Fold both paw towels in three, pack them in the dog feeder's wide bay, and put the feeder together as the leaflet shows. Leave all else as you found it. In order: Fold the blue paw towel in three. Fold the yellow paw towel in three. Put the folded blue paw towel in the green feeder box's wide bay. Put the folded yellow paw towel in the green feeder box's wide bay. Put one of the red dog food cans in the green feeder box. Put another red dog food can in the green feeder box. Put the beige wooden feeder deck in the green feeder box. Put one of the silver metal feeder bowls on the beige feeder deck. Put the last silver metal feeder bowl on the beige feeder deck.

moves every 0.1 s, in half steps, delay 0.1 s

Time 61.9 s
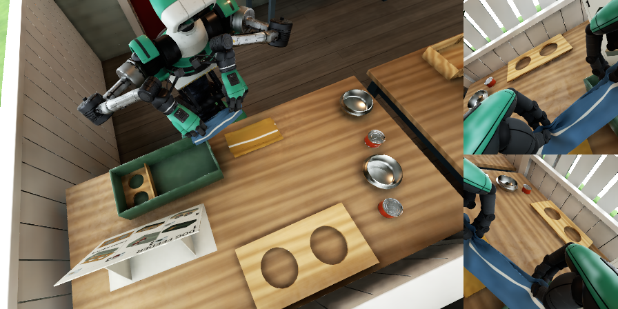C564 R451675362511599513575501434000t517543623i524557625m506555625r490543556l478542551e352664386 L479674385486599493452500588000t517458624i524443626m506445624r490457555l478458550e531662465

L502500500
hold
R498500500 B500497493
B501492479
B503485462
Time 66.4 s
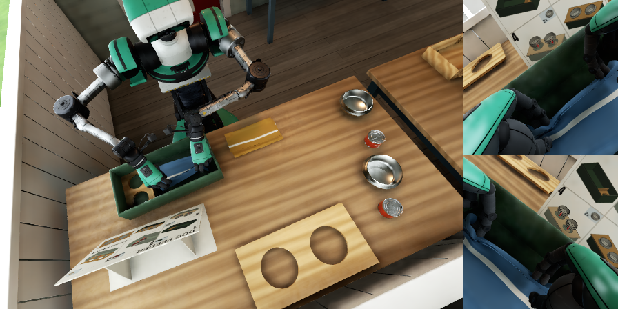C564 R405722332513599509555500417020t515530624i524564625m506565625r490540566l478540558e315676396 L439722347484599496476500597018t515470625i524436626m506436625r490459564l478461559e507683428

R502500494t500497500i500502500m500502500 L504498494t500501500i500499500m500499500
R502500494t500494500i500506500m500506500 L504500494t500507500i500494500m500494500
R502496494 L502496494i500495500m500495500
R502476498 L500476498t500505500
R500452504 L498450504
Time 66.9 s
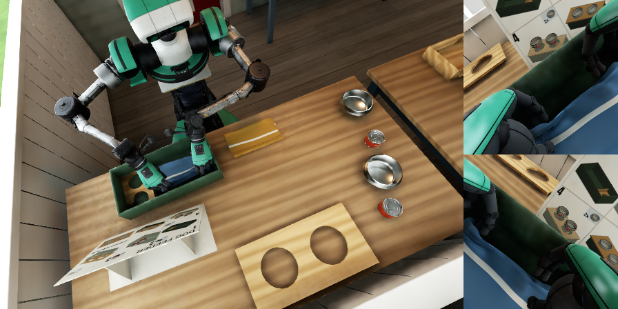C564 R406720331513599509555500417033t515523624i524571625m506571625r490540566l478540559e316676395 L439720346484599496476500597032t515477624i524429626m506429625r490459566l478461559e507683428

R496426510 L496426508e500464494
R496408512t500499500i500501500 L498408512t500501500i500499500e500454494
R506404518 L508404518e508456500
R517412526t500498500i500502500m500502500 L523414527t500502500i500498500m500498500e520464510
R541446537 L553446539e545482531
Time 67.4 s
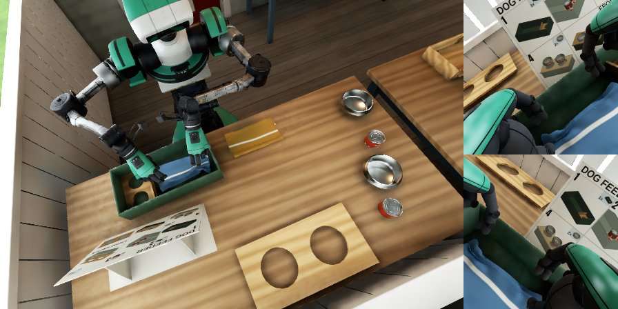C564 R406700334514599509555500417034t514522624i524572625m506572625r490540566l478540559e316672395 L440700349484599496476500597034t515478624i524428626m506429625r490459566l478461559e507674427

R563478545t501497500i500503500m500503500 L579478550500502500500t500502500m500498500e567500552
R573498552502502500500 L591496554t500503500i500498500m500498500e575510566
R575498552t500497500i500503500m500503500 L593500554502502500500e570510572
R573498550t500497500 L591500556502502500500t500503500i500497500m500497500e564508577
R573500550500502500500t500497500i500502500m500503500 L589502556502502500500m500498500e560508583
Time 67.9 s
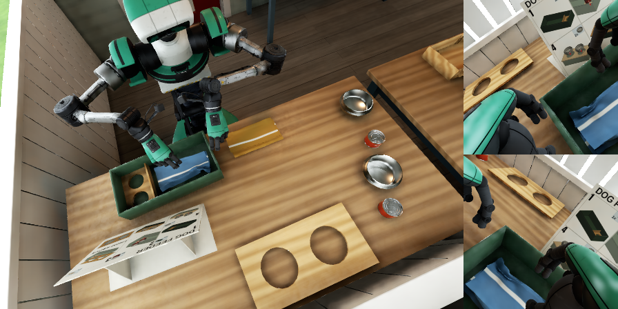C564 R425696348514599509554500416043t515518624i524576625m506576625r490540566l478540559e326669388 L464695364484599496477501597041t515481624i524425626m506425625r490459566l478461559e527674445

R573500552i500502500 L591500554t500503500i500497500m500497500e554504589
R573500552t500497500i500503500m500502500 L591502556502502500500
R571498552m500502500 L591500556t501503500i500497500m500497500
R573500552500502500500t500497500i500502500m500502500 L591502554502502500500i500498500
R573504550t500497500i500502500m500502500 L589504554t500503500i500497500m500497500
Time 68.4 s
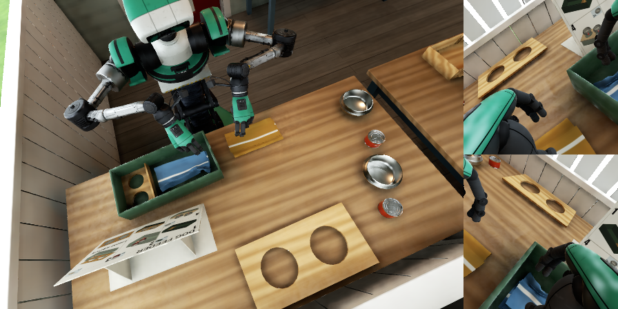C564 R445696361514599509553500415050t515515624i524579625m507579625r490540566l478540559e341667381 L488695379484599496479500598049t515485624i524421626m507421626r490459566l478461559e539675471

R571510550500502500500i500502500m500502500e566490482 L589508554502504500500t500502500
R569518550t500498500i500503500m500503500 L587518554t500503500i500497500m500497500
R569526548500502498500t500498500 L587528552
R567534548t500497500i500502500m500503500 L583534550t500503500i500497500m500497500
R563538545500502500500i500502500 L579536548500502502500
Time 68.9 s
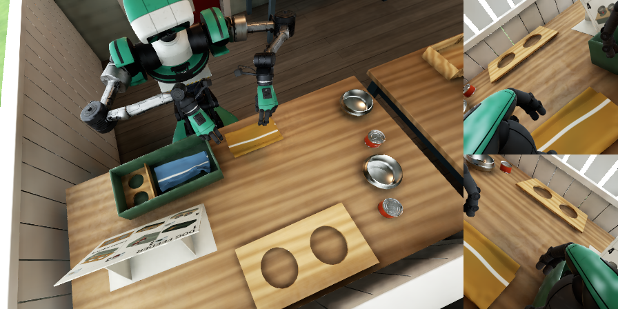C564 R463701374514599509552500414056t515511624i524582625m507583625r490540566l478540559e360667377 L511701393484599497480500598056t515488624i524418626m507417625r490459566l478461559e541672498

R551532537 L565532541t500502500
R537526527 L549524531
R520514514 L526514515t500501500
hold
L498500500
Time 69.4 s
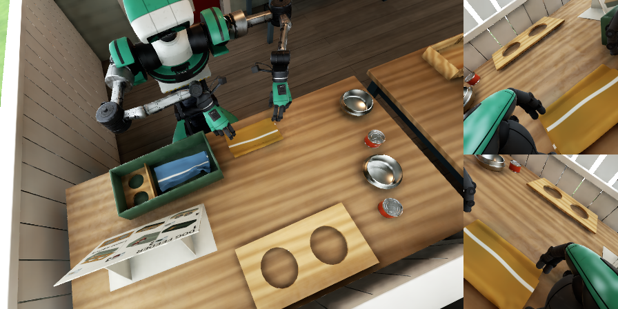C564 R472707380514599508551500414059t515510624i524584625m507584625r490540566l478540559e369668377 L522707399483599497481500598059t515490624i524416626m507416625r490459566l478461559e538669509

hold
hold
hold
R516516484 L497516478
R537534469 L493534452498502498500
R553552453498502498500 L490552430
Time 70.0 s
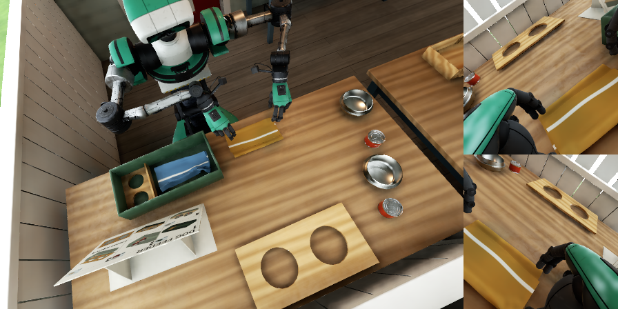C564 R474709378514599508551500414059t515510624i524584625m507584625r490540566l478540559e372670377 L521709396484599497482500598059t515490624i524416626m507416625r490459566l478461559e540671504

R559560447 L490560422e510532424
R547568459 L489568438498500500500
R529570477 L493568462
R512558490 L496560486
R502540498 L500540496
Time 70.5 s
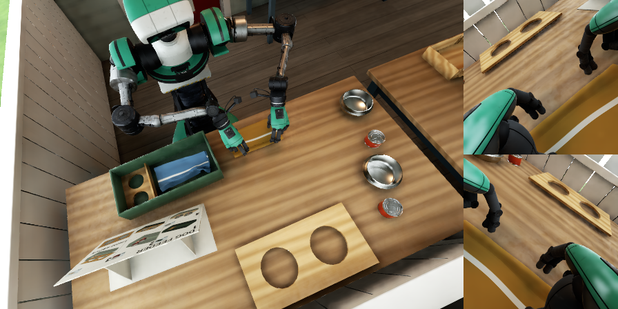C564 R486726368514599508551499414059t515510624i524584625m507584625r490540566l478540559e380678379 L519726381484599496483501598059t515490624i524416626m507416625r490459566l478461559e541679491

R498520500 L500520502
hold
L500514502m500499500
Rt500498500
Rt500501500i500498500m500497500 Lt500497500i500502500m500502500
R500508502t500505500m500498500 L500512504500500500500t500494500
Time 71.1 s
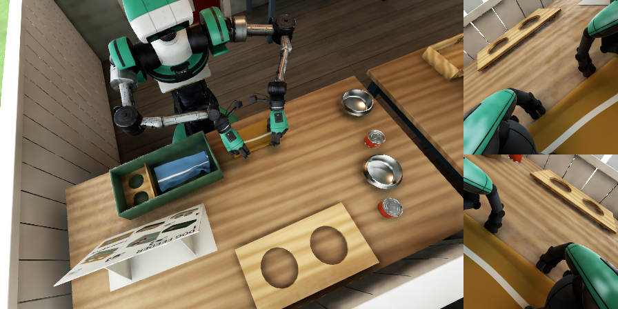C564 R485729368515599507550498414058t515511624i524584625m507584625r490540566l478540559e380678379 L519728381484599495482502598059t515491624i524416626m507416625r490459566l478461559e541679491

R498510504t500510500i500495500m499495500r500501498l501500499 L500510506498500500500t501486499i499506499m499506499r500500497l501499498
R496510506498500500500t501519499i499491500m499491499r500500497l501500497 L498510508t501477497i499510499m499511498
R496510504t502527496i499487499m499487498 L500510508t502472495i499513498m499513497r500500497l501499497
R498510502t502526494i499487498m500488497r500500497 L500510506t501476495i499512498m500512498r500500497
R498508502t501520495i499488498m500489498r500500497l500500498 L500506504t501484496i499511498m500511499l500500498
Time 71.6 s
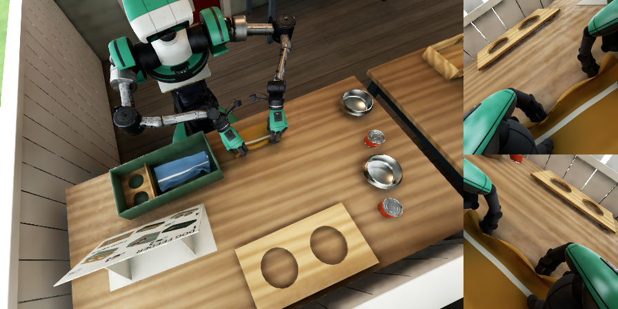C564 R485730370515599506551498414021t517535621i523570624m506572623r490540563l479540556e379679379 L519729383484599495482502598019t517464620i523430624m506430622r490459562l479460556e541678493

R496506506t500507499l500500498 L500504506t500495500i500506500r500500497l500500498
R494504508t499499502i500496500m500496501r500500497l500501498 L500502510t499501501m500504501l500500498
R496504508t499495503m500498502l501501498 L500502510500500500500t499505503m500501502r500499497l500499498
R496504508500502500500t499494503i501499501r500501497l500501498 L500504510t499506503l500499498
R496504508t499495502l500501498 L500504508500500500500t499506503i500500501r500499498l500499498
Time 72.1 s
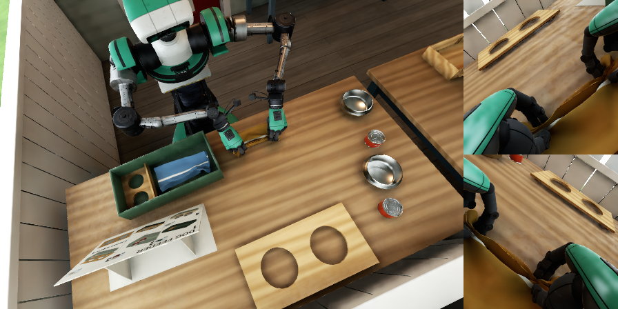C564 R484730371516599505550497413011t516539622i523564624m506566623r491540559l479541553e379679379 L519729384485599494482504598011t516462621i523436624m506435623r490459558l478459553e541678494

R496506508t499498501i500498501m500498501r499501499 L500506510t499503502i500501501m500502501r500499499
R496506508t499500500i500497500m500497500r499501499 L500506510t500498500i500504500m500504500r500499499l500499499
R496506508t500502499i500496499m500496499r499502499 L500506510t500495499i500506499m500505499
R496506508500500500500t501510497i499492498m500492498 L500506510t501488495i499510497m500509497
R494506508t501514494i499491497m500491497 L500506510500500500500t501486495i499510497m500509497
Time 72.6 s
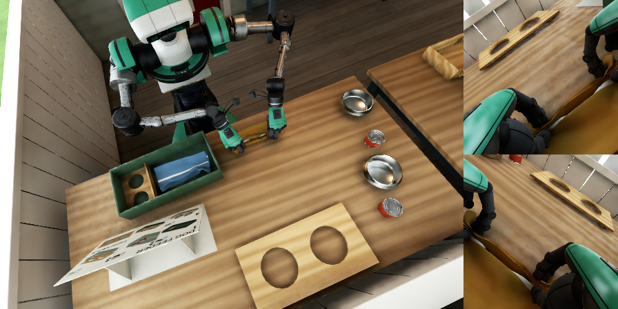C564 R483730372516599505550496413008t516539621i524562624m506563623r490542557l478541552e378679379 L519729385485599493483504598006t517460622i523438624m506439623r490458557l478458552e541677496

R494506506498500500500t501514494i499491497 L500504508498500500500t501487494i499509497m500508497r500499499
R494504506t501514495m499493498l500500499 L500504508496500500500m499507498
R496504504498500500500i498491497 L500504508t501487494i499510497m499508497
R496504502496500498500t501514494m499492497r500501499 L500504506498498500500t501487495l500500499
Rt501514494i498490497m500491497 L502504504498498500500i498510497m500508497
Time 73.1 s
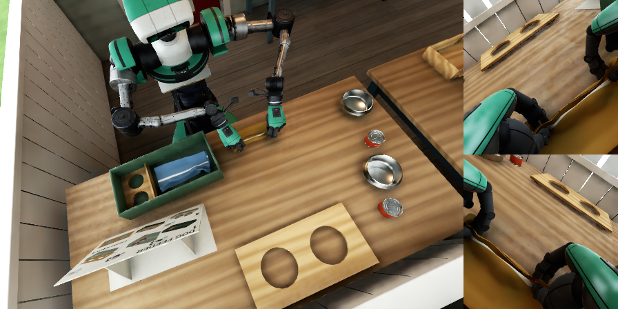C564 R483730374518598502550493414002t517543621i523560624m506560623r490543556l478541551e377679379 L518729387485598490482507598000t517457621i524441624m506442623r490457556l478458551e540676499

R498506500498500500500i499489497 L502504504498500500500t501486494i498510497m500508497
R498502502t501515494 L502502502t501485494i498511497m500509497
R498500502i498488496 L502500502500500500500
R498498500t501516493m499491496 L502498502i498512496
R498496500i498488496m499490496 L500496502t501484493m499510496
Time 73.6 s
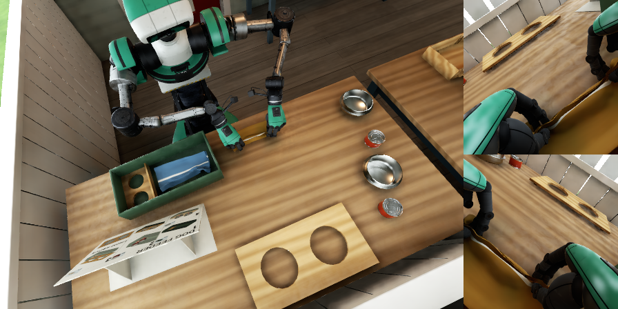C564 R483729374518598502550492414001t517543622i523560625m506559624r490543556l478541551e377679378 L518728387485598489483509598000t517457622i524441625m507443624r490457556l478458551e540676500

R498496500t501517493 Lt501483493i498512496
hold
Rt500511496i499491497m500494498 L502498500t500489496i498509497m499507497
Rt499505499i499494499m500497499 Lt499495499i499506499m500504499r499500499
Li499506498
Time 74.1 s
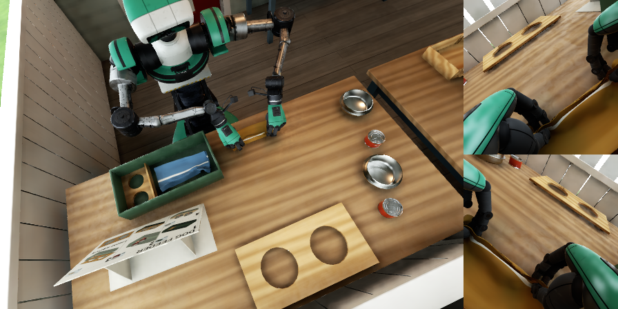C564 R482729374518598502550492414002t517542623i524559625m506558625r490543556l478541551e377678378 L518728387485598489482509598000t517458623i524442626m506444625r490457556l478458551e540676500

Rt499506498i499494498m500496498 Li499506498
Ri499493498m500495499 Lt500490496i498508497m500506497
Lt500489496m499507497
R500490504 L498492504t500487495i498510497m499508497
R498470512t500510496i499492497m500494497 L494472512t501484493i498511496m499509496
R495450522t500508497i499494498m500496498 L492448520t501485494
R491434526 L487434526t500492497i499506498m500505498
R491424528 L485424526t500491497i499507498
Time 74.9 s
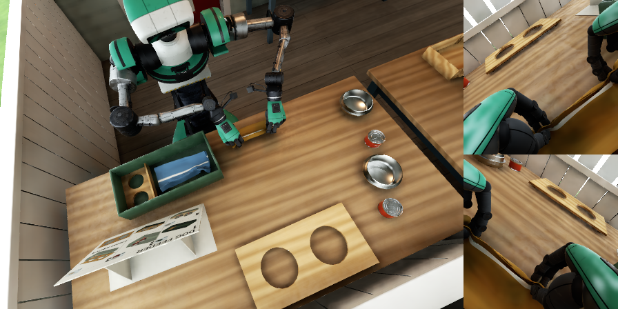C564 R482721377518598502550492414001t517541623i524557625m506557625r490543556l478541551e377674378 L517720390485598489482509598000t517458623i523443625m506445625r489457555l478458550e540673504

R493414526 L488414522
R489408522t500511496i499493498m500495498 L486408520t500488495i499508497m500507496
R482402516t500510497i499494498 L480404514t501485494i498509496m499508496
R470404503 L470404503t501483493i498510496m499509495
R452412489t500513495i498493497m499494497 L452410487502498500500t501480492i498512496m499510495
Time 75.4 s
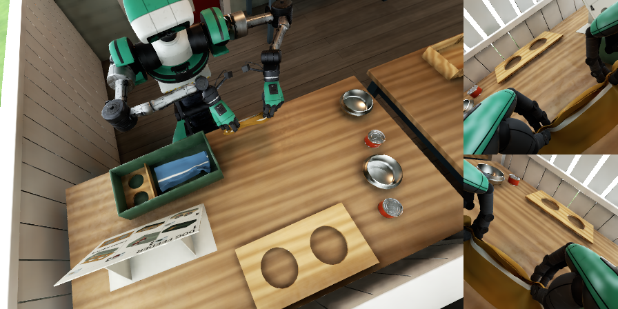C564 R478697382519598501550492414001t517541624i524557625m506557625r490543556l478541551e374663378 L513696395485598488482509598000t517459623i524443625m506445625r489457555l478458550e540670504

R439420477502498502500t500516494i498491497m499493497 L439420477t502478490i498513495m500511494e510504412
R431426468t501518492i498490496m499492496 L431426470i497513495e506498404
R427432468502498502500t501520491i498489495m500490495 L425432468502498500500e498490394
R421442466502498502500t502523490i497487495m500489495 L419440468504498500500
R415454464502498502500 L413454466
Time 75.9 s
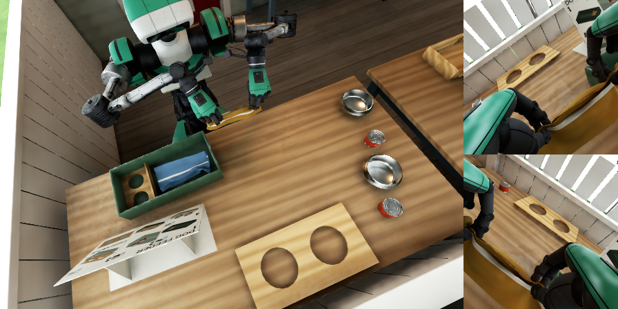C564 R463679376518598502551493414000t516541623i524557625m506556625r490543556l478541551e361657378 L497678389485598490481507598000t517458623i524443626m507445625r489457555l478458550e541670484

R409474460504498502500t501520491i498489496m499491495 L409474464502498500500t501480491m498510495
R405488458504498502500t500514495i499491497m499493497 L405488462502498500500t500483493i498511496m498509496
R403496458502496502500t500512495i499492497m500494497 L403496460502498500500t500490496i499507497m499506497e458480405
R403500460502496502500t500509497i498493498m500496498 L401500462502498500500t500491497i499507498m500505498e452478411
R403502460 L403500462502498500500e446476417
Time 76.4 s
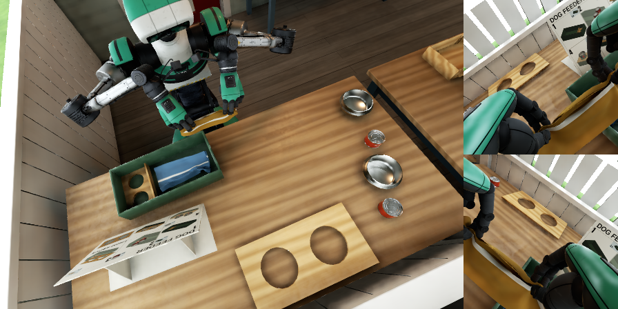C564 R436672365516599505553496416000t516541624i524556625m506556625r490543556l478541551e334661384 L470671378485599493479504598000t517459623i524443626m506445625r489457555l478458550e531664451

R405504460502498502500 L403504462502498500500e442480423
R405512460504498502500m500495498 L405512462502498502500t500489496i498507497m499506497e438486429
R407518460504498502500t500511496 L407520464502498502500t500486495i498509497m499508497e435494435
R409524460 L409526464t500484494i498510496m499509496e435494443
R419526464502498502500 L417526468500498500500t501481492i498511496m499510495
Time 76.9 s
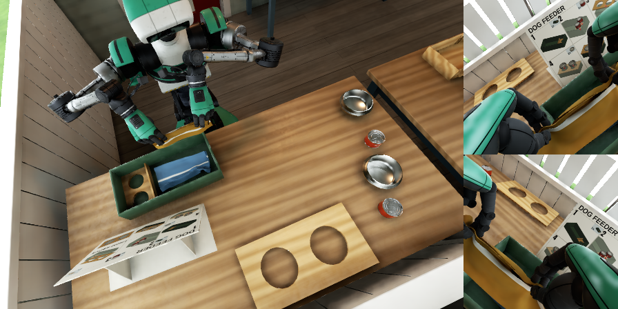C564 R411675354515599508555499416001t516540624i523556626m506556625r490543556l478541551e315666396 L444674368484599496477501597000t516459624i524444626m506445625r489457555l478458550e514660432

R435522472t500512496 L435522474t501479491i498513495m499511494
R456514483t501515495i499492497m499493497 L456514483t502476489i497514494m499512493
R480506494500500502500t500511496i499494498m499495498 L482506494500500502500t501479491i497512495m500511494
L498502500t500486495i498508497m500507497
R502500500i499493498 Lt500490497i499507498m500505498
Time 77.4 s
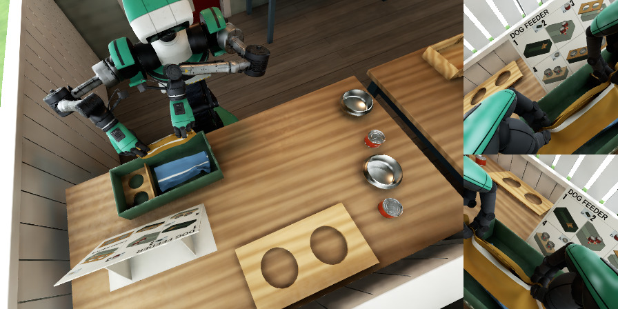C564 R398680349514599509556500417000t516541624i524556626m506556625r490543556l478541551e310668401 L431679363484599496476500597000t516459624i524444626m506446625r489457555l478458550e506660427

hold
Lm500506497
Lt500489496
Li498507497
hold
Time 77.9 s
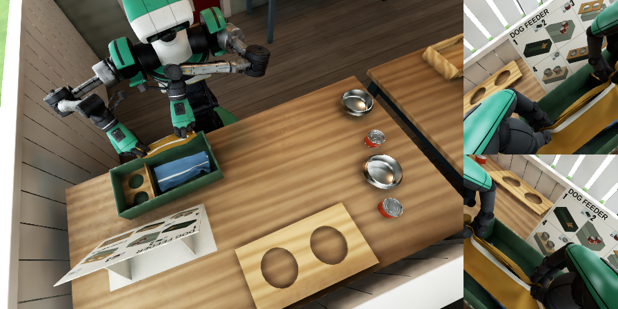C564 R398680348514599509556500417000t516540624i524556626m506556625r490543556l478541551e310668401 L432679363484599496476500597000t517459624i525444626m507445626r489457555l478458550e506660427

hold
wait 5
R502518500500502500500 L502518498
R502540498 L502540494500502500500
R500564502500502500500 L500564498
R498578504 L500578504500502500500e514534506
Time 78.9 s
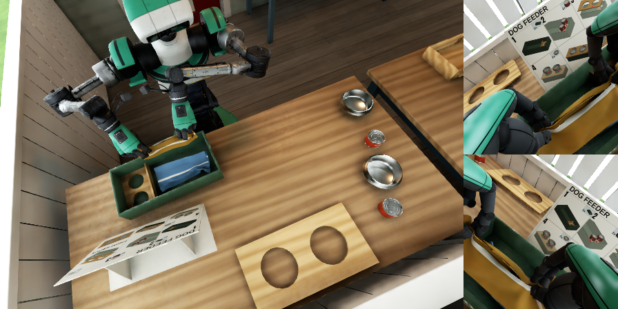C564 R398686348514599509555500416000t516540624i524556626m506556625r490543556l478541551e308669403 L432685363484599496477500597000t517459624i524444626m507445626r489457555l478458550e507665427

R498582506 L498582506e514534506
R498580504 L500578504e512536506
R504572492 L504574492e508536504
R509562478 L508564480e504530504
R513556472 L513556472e500526502
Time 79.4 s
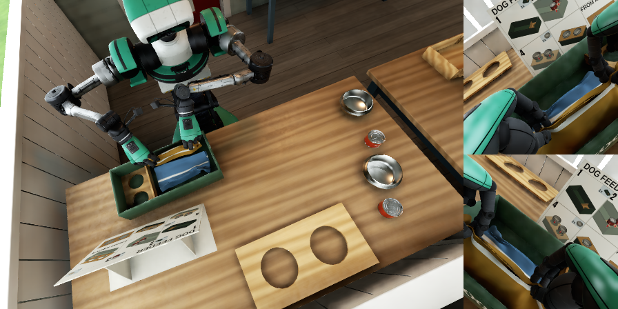C564 R398705348514599509555500416000t516540624i524556626m506556625r490543556l478541551e305672406 L432704363484599496478500597000t517459624i524444626m507445626r489457555l478458550e510672428

R513550468t500513495i498493497m500494497 L515550468e500522502
R515542466t501515495i498492497m500493497 L515542466t500487495i498508497m499507496
R517534462t500513495i498493497m500494497 L517532462
R517526462t500511496i499494498m500495498 L517526462t500489496m499507497
R515520464 L515520464m500506497
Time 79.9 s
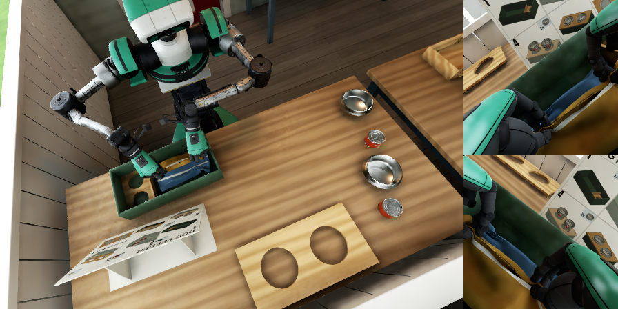C564 R403718339514599509555500416000t516540624i524556626m506556625r490543556l478541551e312677399 L436717353484599497478500597000t517459624i524444626m506446625r489457555l478458550e509679428

R509510476t500508497i499495498m500496498r500499502l500499501 L511510476t499493497i499506498m500504498r500501502l501500501
R504502488t499501499i499499499m500500499r500499503l501498506 L504504488t499499499i499502499m500500499r501502507l501501503
R502498494t499494500i500504500m500504500r500497508l501498505 L502500494t498506500i500496500m500495500l501502508
R502500494t499496500i500502500m500502500r500498507 L502500496t498504501i500498500m500497500r500502508l501502505
R504500494t499490501i500507500m500507501l500500502 L504500494t499510500i500492500m500492500
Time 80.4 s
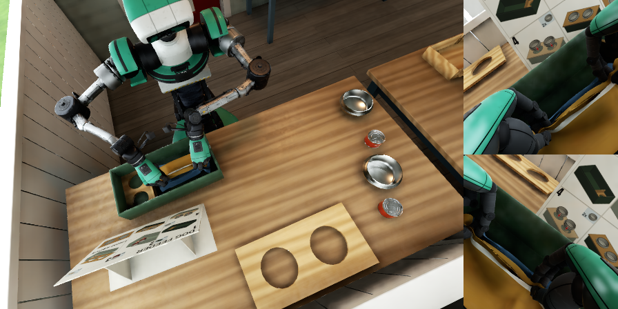C564 R404720334514599509555500416005t516538624i524557625m506558625r490541561l479539556e314678397 L438719348484599496478500597004t516462624i524443625m506443625r490459562l478460556e508679428

R504500494t500496500i500503500m500502500r500500502l500500502 L502500494t500504500i500498500m500497500r500501503l500500502
R502500494t500493500i500507500m500507500r500500502 L502500494t500507500i500493500m500493500
R502500494t500499500i500501500m500501500l500500502 L502500494t500502500i500499500m500498500
R502500494t500494500i500506500m500507500 L504500494t500507500i500493500m500493500l500500501
R502500492t500498500i500502500m500502500 L504500494t500502500i500498500m500499500
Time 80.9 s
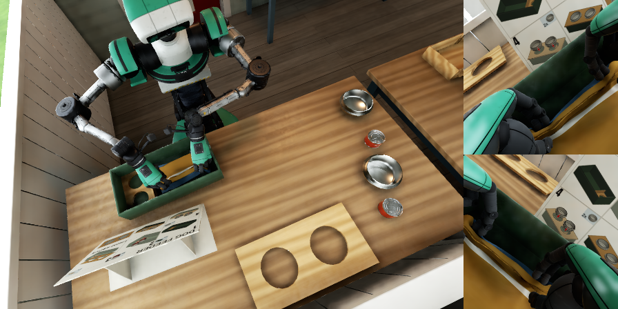C564 R405721332514599509555500416019t515530624i524564625m506564625r490540566l478539558e315679396 L439720346484599496478500597019t515470624i524436626m506436625r490460566l478460559e507680427

R504500494t500493500i500507500m500507500l501500501 L502500494t500507500i500493500m500494500
R504498496i500505500 L500496494m500495500
R500482498 L500476498
R498464502 L500450504e502472498
R498444506 L498422510e500460496
